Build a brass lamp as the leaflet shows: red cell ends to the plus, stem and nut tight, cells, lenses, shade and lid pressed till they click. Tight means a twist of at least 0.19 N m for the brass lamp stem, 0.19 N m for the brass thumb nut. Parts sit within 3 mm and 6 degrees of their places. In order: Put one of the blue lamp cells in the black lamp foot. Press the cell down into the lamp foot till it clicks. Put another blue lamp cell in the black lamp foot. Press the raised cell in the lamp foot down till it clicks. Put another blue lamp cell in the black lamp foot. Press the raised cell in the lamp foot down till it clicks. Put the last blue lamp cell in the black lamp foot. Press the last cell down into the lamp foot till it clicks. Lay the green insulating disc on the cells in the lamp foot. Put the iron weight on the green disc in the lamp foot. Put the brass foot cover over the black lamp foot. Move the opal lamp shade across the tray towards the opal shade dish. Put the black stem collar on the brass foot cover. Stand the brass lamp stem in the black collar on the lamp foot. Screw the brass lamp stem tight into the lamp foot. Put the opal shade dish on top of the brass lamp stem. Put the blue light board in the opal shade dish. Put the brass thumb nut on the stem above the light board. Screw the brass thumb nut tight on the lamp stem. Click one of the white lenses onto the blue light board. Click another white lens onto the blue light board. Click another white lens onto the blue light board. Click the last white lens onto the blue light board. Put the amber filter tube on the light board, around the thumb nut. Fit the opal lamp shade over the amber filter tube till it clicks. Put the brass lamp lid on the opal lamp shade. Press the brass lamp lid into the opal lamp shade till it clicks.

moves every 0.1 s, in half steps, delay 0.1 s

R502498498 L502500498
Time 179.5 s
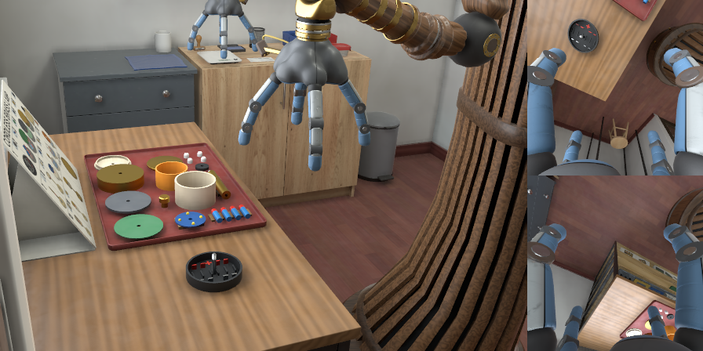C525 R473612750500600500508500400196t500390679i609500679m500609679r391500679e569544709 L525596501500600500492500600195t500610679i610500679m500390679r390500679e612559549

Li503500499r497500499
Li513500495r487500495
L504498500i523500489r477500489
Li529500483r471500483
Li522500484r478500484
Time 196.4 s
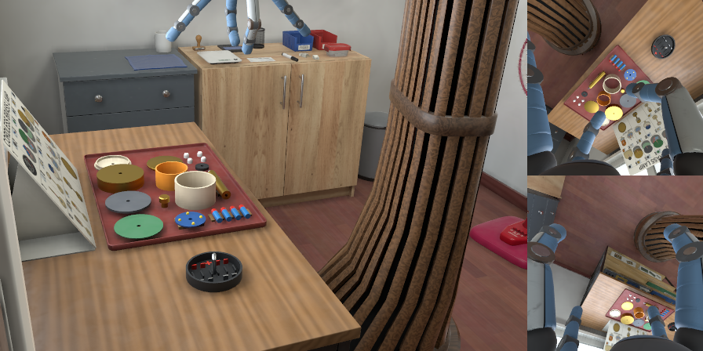C525 R515554755500600500509500400196t500390679i609500679m500609679r391500679e586425805 L494567559500600500535500406057t500538679i646500657m500462679r354500657e558497477

R502526500e498528500 L500528500e498530500
R504532500e498534500 L502534498e500534500
R504540498e496542502 L504540498e500540500
R504546498e496550502 L506546498e500544502
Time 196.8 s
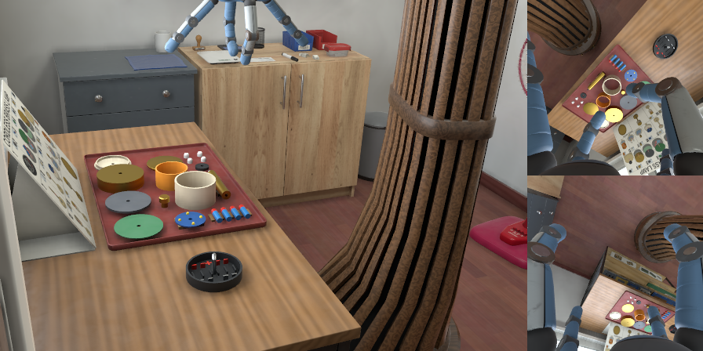C525 R514560755500600500509500400196t500390679i609500679m500609679r391500679e586431805 L493573559500600500535500406057t500538679i646500657m500462679r354500657e558503478

R504546498e496548502 L504546498e500542502
R502540498e496542502 L502542498e498540502
R502536498e496540500 L502538498e498538500
R502538498e496540500 L502538498e498540500
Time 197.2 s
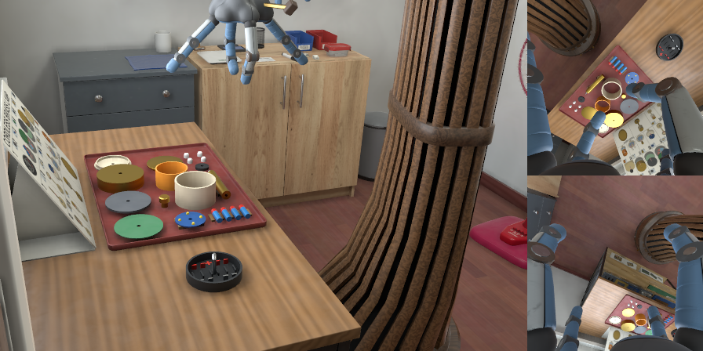C525 R515570755500600500509500400196t500390679i609500679m500609679r391500679e585442805 L493583559500600500535500406057t500538679i646500657m500462679r354500657e558512478

R502542498e496544500 L502542498e498542502
R504538500e498542500 L502540500e498540502
R504534500e498538500 L502536500e498536500
R502534498e496536500 L504534498e498536500
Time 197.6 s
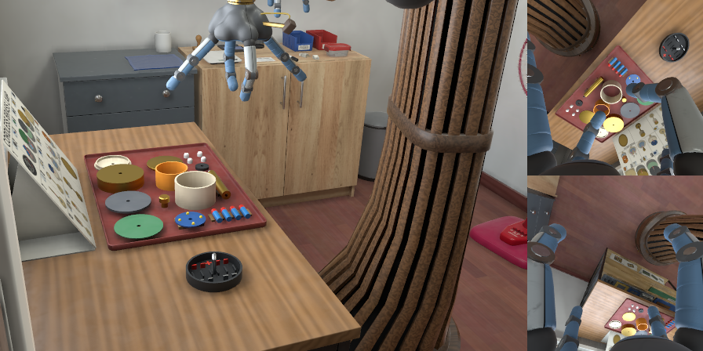C525 R515579755500600500509500400196t500390679i609500679m500609679r391500679e586451805 L493592559500600500535500406057t500538679i646500657m500462679r354500657e558521478

R502536498e496538500 L504536498e498538500
R502538498e496540500 L502538498e498540500
R502538498e496540500 L502538498e498542500
R502540498e496544500 L502542500e498544502
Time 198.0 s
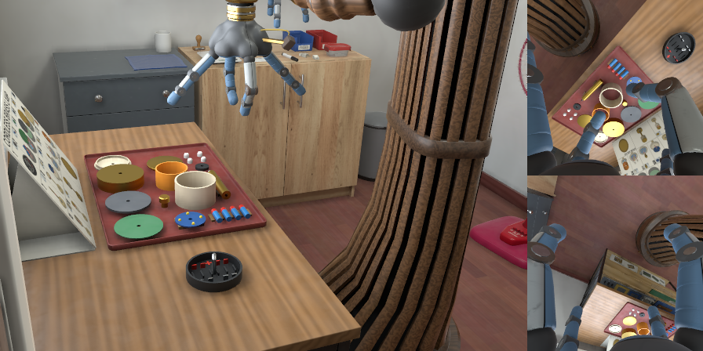C525 R515588755500600500509500400196t500390679i609500679m500609679r391500679e585459805 L493601559500600500535500406057t500538679i646500657m500462679r354500657e558530478

R502540500e498542500 L502540500e498540502
R504538500e498540500 L502538500e498538500
R504536498e498538500 L502536498e498538500
R502538498e496540500 L502538498e498540500
